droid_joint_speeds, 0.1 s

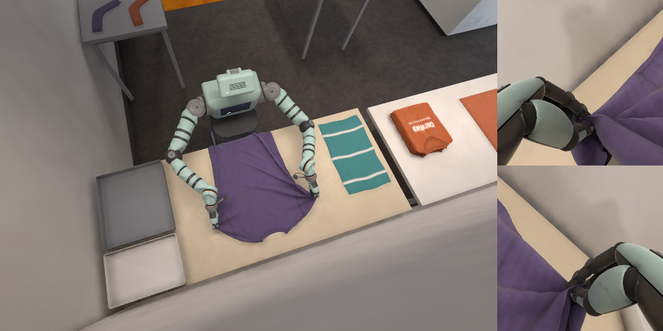R joints 85 59 -64 76 59 -64 79, 757 -292 69, 27 -5 -96, 94 -20 28, 0, tips 11 41 101, 18 47 105, 2 47 104. L joints 71 48 -33 75 50 -77 67, 757 292 68, 27 6 -96, -94 -20 -28, 0, tips 15 -39 102, 19 -50 105, 4 -46 104. Torso joints 137. Base. Camera 937 -197 1430, -32 12 -94, 29 96 3

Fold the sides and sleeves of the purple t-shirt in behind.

[-0.02, 0.00, 0.00, -0.04, -0.01, 0.05, -0.03, 1.00, 0.000, 0.000, 0.000, 0.000, 0.000, 0.000, 0.000, 0.000, 0.000, 0.14, -0.09, 0.02, 0.08, 0.06, -0.31, 0.14, 1.00, 0.000, 0.000, 0.000, 0.000, 0.000, 0.000, 0.000, 0.000, 0.000, 0.000, 0.000, 0.000, 0.00]
